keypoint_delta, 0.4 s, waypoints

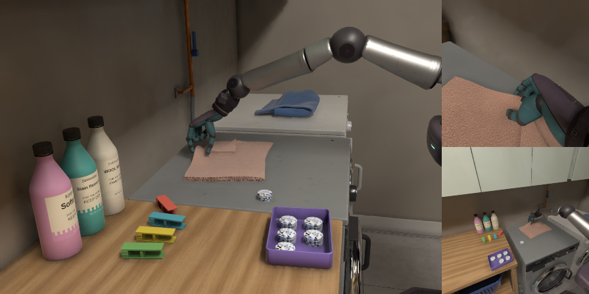R -89 468 1303, -9 97 -22, -97 -4 23, 21, tips 15 21 124, 15 73 125, 6 43 72, -10 41 64, -21 39 59. Camera 474, -2 33 94, 100 5 0

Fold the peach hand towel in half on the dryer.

R507469495486503513494499509t500501500i500499500m500501502r500499501l500500501
